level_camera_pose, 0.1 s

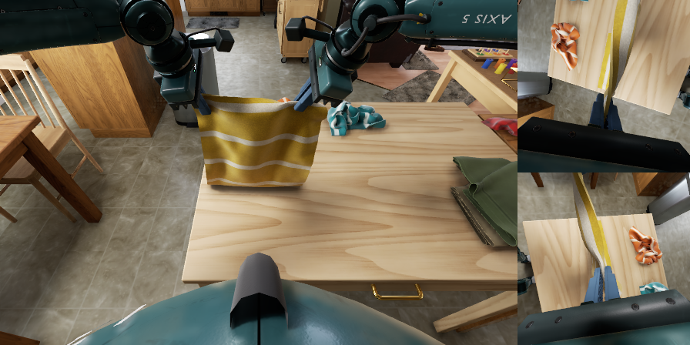R 86 279 442, -34 87 35, 0 -37 93, 6. L -110 288 441, 17 91 37, 0 38 -93, 3. Base. Head 0 48. Camera 1419, 0 74 67, 100 0 0
R521570360466587535500463593006 L472572360517591537500538407003 B500500500 E500500

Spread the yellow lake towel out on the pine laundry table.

R522575355466589530500468595007 L472578354517593532500533405000
